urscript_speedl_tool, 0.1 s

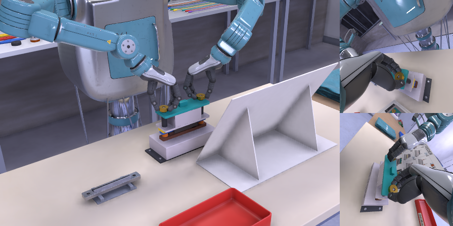R -36 551 1166, 0 100 -1, 99 0 11, 22, tips 16 27 124, 24 64 125, 6 64 125. L 78 552 1246, 0 100 0, 100 0 -9, 23, tips 15 -26 124, 24 -64 125, 7 -65 125. Base. Camera 713, -1 44 90, 100 3 0

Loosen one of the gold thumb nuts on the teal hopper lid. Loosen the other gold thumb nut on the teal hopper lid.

speedl(in_tool([-0.006, -0.007, 0.000, 0.06, -0.05, -1.05]), a=5) # right
rq_move(234) # right
set_thumb([0.000, 0.000, 0.000]) # right
set_index([0.000, 0.000, 0.000]) # right
set_middle([0.000, 0.000, 0.000]) # right
speedl(in_tool([-0.003, 0.006, -0.003, 0.04, -0.02, -1.10]), a=5) # left
rq_move(232) # left
set_thumb([-0.001, 0.011, 0.001]) # left
set_index([0.000, 0.000, 0.000]) # left
set_middle([0.000, -0.010, 0.000]) # left
set_base([0.000, 0.000, 0.00])
